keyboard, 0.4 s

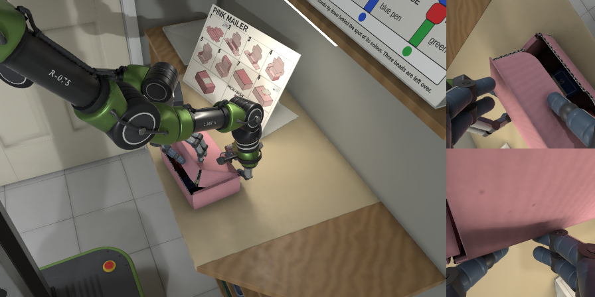R 48 912 854, -19 88 43, -45 -47 76, 24, tips 0 -22 145, 12 19 146, -12 20 146. L -78 821 796, 53 83 -20, -78 56 28, 55, tips 0 37 146, 12 -34 147, -12 -35 147. Base. Camera 961, 1 70 71, 100 -1 0

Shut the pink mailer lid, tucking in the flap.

R> index 0 2 1 L> a2 f13 s2 j1
